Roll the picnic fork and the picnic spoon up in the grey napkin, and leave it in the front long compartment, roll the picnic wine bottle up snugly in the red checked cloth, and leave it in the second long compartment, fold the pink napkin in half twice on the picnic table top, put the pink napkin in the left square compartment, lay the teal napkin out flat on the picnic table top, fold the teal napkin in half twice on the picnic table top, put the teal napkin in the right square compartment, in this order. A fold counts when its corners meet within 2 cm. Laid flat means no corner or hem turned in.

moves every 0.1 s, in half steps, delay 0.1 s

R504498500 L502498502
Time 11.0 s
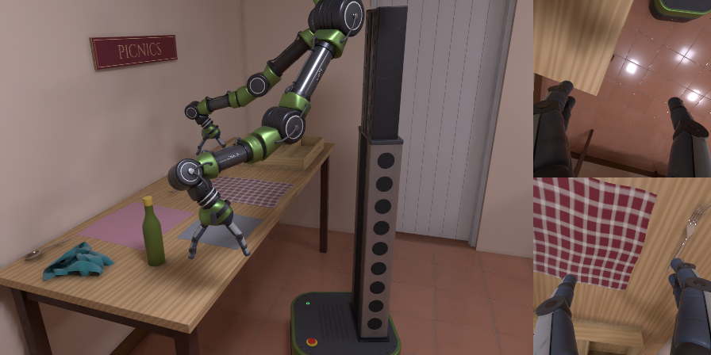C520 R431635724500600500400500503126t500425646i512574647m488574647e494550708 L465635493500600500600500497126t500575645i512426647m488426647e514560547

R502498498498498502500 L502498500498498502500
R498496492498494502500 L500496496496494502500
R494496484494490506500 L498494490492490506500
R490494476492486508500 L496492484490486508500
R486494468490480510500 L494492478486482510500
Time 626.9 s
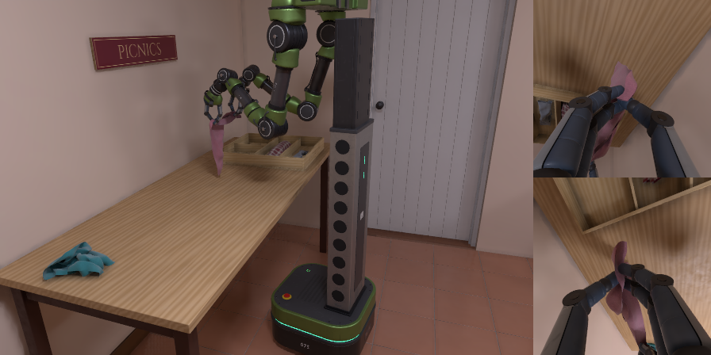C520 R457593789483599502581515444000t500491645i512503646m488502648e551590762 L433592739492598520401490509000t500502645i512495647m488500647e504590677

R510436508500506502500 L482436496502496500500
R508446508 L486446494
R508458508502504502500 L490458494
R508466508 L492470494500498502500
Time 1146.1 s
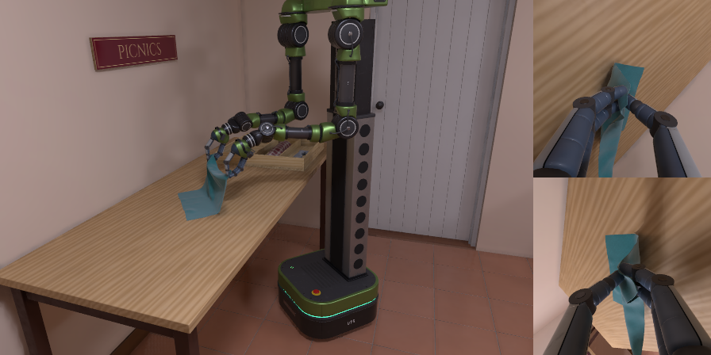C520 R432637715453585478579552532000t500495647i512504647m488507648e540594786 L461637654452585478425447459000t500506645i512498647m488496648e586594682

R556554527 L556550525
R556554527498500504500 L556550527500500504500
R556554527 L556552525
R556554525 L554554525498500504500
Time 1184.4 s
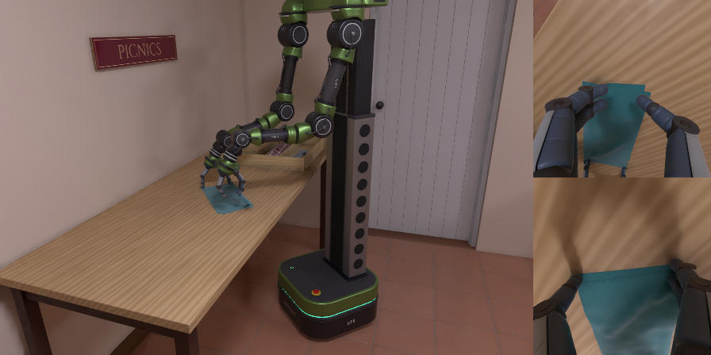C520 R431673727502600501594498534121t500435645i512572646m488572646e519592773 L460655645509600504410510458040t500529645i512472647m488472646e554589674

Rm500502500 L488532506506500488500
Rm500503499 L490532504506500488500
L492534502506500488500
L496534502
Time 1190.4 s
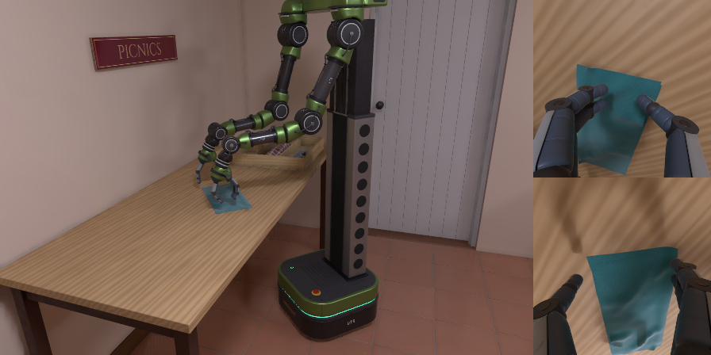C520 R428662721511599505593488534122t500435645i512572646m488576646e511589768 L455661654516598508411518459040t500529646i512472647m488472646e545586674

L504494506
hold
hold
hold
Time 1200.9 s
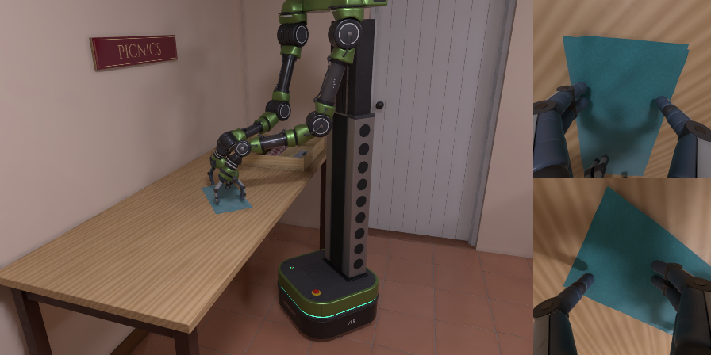C520 R439670714500600501584500446079t500452645i512548646m488548647e514589761 L455670668500600501406500467095t500557645i512444647m488445646e555590680

hold
hold
L502500500
hold
hold
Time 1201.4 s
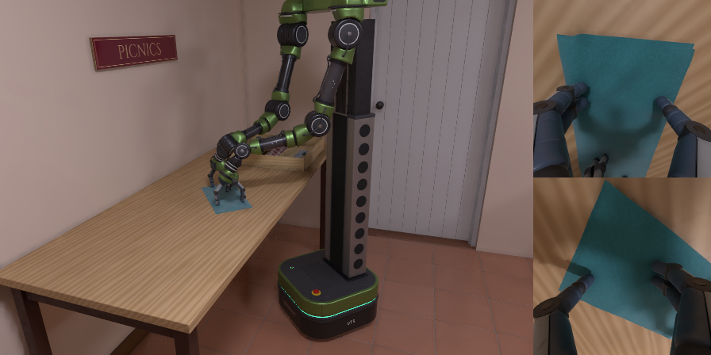C520 R439672714500600501584500446079t500452645i512548646m488548647e513589761 L455672668500600501406500467095t500557645i512444647m488445646e554590680

R502500500
R502502500 L502502502
R502504500 L502504502
R502504502 L502504502
R502504502
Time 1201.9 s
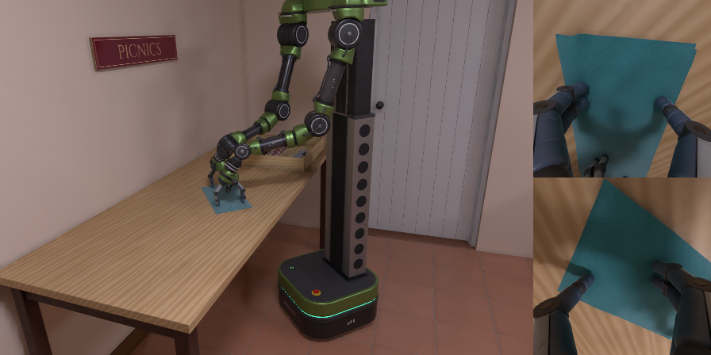C520 R439673713500600500584500447079t500452645i512548646m488548647e513589761 L455673668500600501406500467095t500557645i512444647m488445646e554590680

L502502500
Rm500499500
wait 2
R502502500m500499500 L504502500
R504502496500498500500 L508502498500496500500
R506502490500494500500 L516502494500494500500
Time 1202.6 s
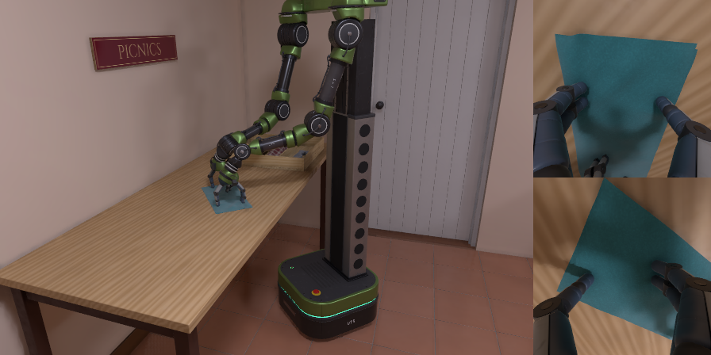C520 R439673713500600500585500447079t500451645i512548646m488548646e513589761 L455673668500600501406500466095t500557645i512445647m488445646e554590680

R506502484500490500500 L524502490500490500500
R508502478502488500500 L532504486500486500500
R510502472502484500500 L538504484500484500500
R512502468500482500500 L542504482500480500500
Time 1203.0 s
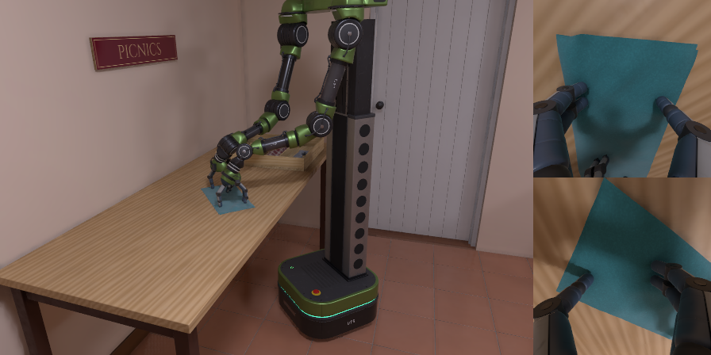C520 R440673710500600500588500452079t500451645i512547646m488547646e513588759 L459673666500600501408500460095t500557645i512445647m488445646e557591680

R514502464500480500500 L546504479500480500500
R514502464500478500500m500501500 L548504479498478500500
R514502462500478500500 L550504479498478500500
R514502462500478500500i500501501 L550504479498478500500t500499501i500499500
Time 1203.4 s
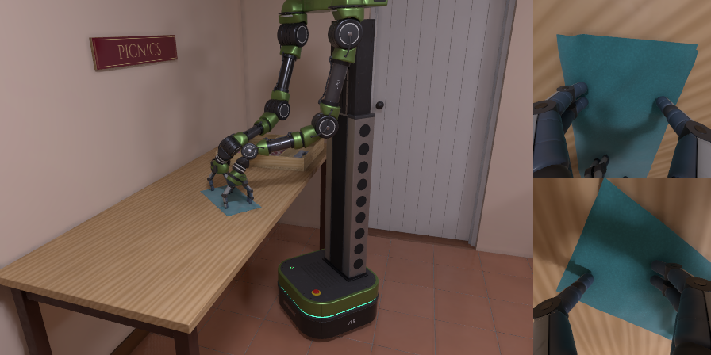C520 R442673704501600500593500463079t500451645i512547646m488547646e513588757 L466673662500600500414500449095t500557645i512445647m488445646e564592680

R516502460500478502500 L550504479500478500500
R516502460500478502500 L548504481500478500500
R516504460500478500500 L548504481500478500500
R516504458500478500500 L546504481500478500500
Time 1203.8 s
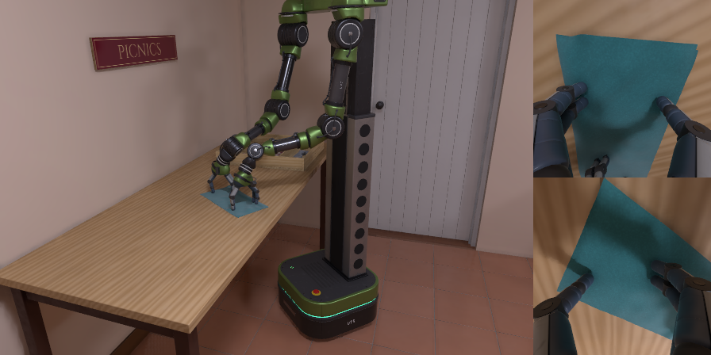C520 R444673697500600501597500475079t500451645i512547647m488547646e513587755 L473673659500600500421500439096t500557646i512445647m488445646e570593680

R516502458500478500500 L546504481500478500500
R518502458500478502500i500501500 L546504481500476500500t500498500
R518502458500478502500 L546504483500476500500
R518502458498478502500 L546504483500478500500
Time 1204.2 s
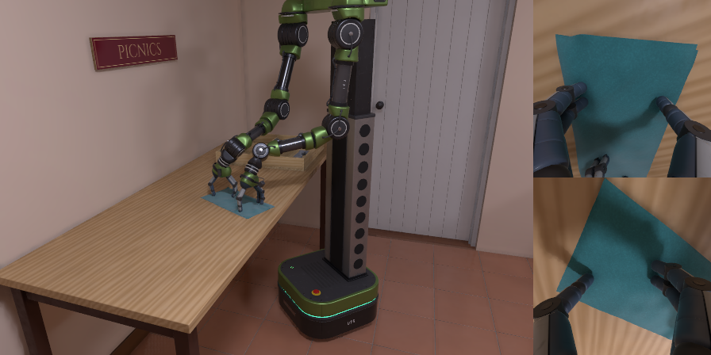C520 R446673690500600501599500487079t500451645i512547647m488547646e512586752 L480673656499600501430500429095t500556646i512444646m488445646e575594681

R518502458498478500500 L546504483498478498500
R519502456500478500500 L546504483498478498500
R517502456500478500500 L544504485500478498500t500500499
R519502456500478502500 L544504485500478500500
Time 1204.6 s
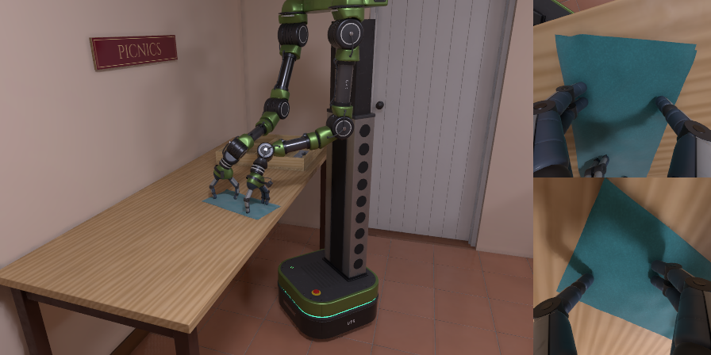C520 R449673683500600501600500500079t500451645i512548647m488547646e512584748 L487673653500600500439500421095t500556646i512444646m488445646e580594682

R519502456498478500500 L544504485500478500500
R519502454498478500500 L544504485500478500500
R519502454498478500500 L542504486498478500500
R521502456500478502500 L540504488498478500500t500500501m500500501
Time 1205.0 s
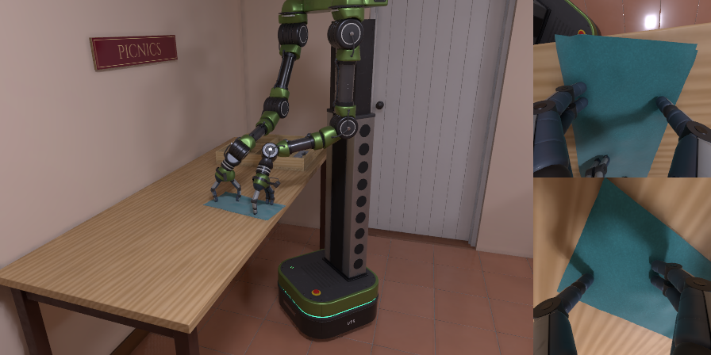C520 R451673675500600500599500513080t500451645i512548647m488548646e511582744 L493673651499600501449500414095t500556645i512444646m488444646e584594682

R521502456500478502500 L540504488498478500500i500501500
R520502460500480500500 L538504490498480500500
R518502464500482500500 L534504490500482500500
R516502472500486500500 L528504492500486498500
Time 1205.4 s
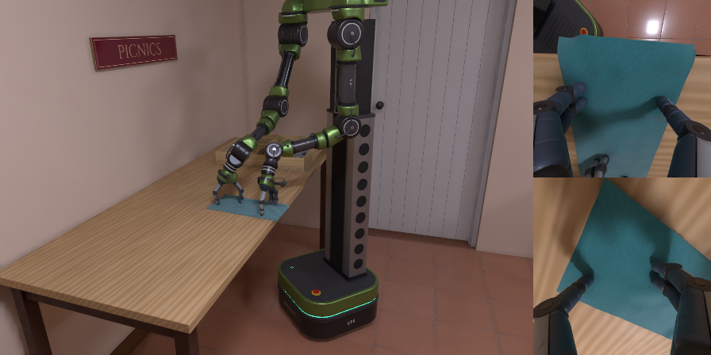C520 R454673668500600501597500524080t500451645i512548647m488548646e510580739 L499673649499600501460500408096t500557646i512444646m488443647e587594683

R514502478498490500500 L522504494498488498500
R510502486498492500500 Lm500502500
L510504500
L506504500500498500500i500501501
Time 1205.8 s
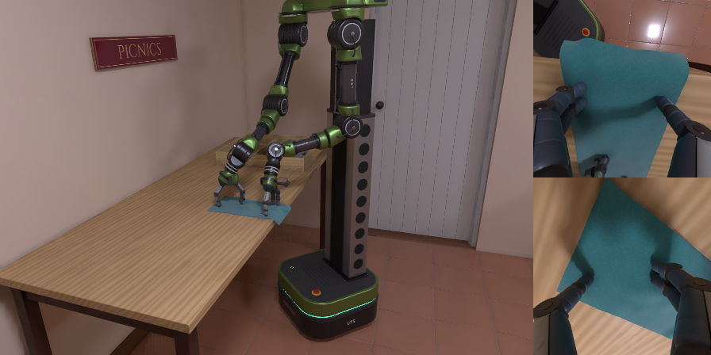C520 R456673665500600500596500529080t500451645i512548647m488548646e510579738 L501673648500600500464500407096t500557646i512444646m488444647e588594683

Ri500499500
Rt500501500
Lm500502500
hold
Rt500505500i500495500m500495500 L504502502t500496500i500504500m500505500
R502494502t500512500i500488500m500488500 L504492502t500488500i500511500m500512500
